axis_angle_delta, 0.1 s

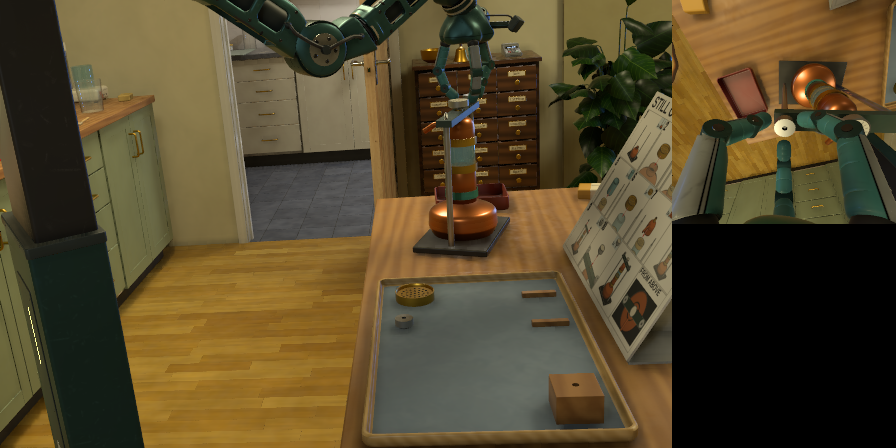R 648 -52 260, 0 0 -100, -99 -12 0, 36, tips 0 -26 152, 23 13 153, -23 13 153. Base. Camera -284 -1184 484, 46 83 -30, 86 -50 -9

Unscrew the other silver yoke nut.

position: 0.0 0.0 0.0; rotation: -0.24 0.33 0.91 0.2; gripper: 3.1; thumb: 0.0 0.3 0.0; index: -0.3 -0.2 0.0; middle: 0.4 -0.2 0.0
base: 0.0 0.0 0.0
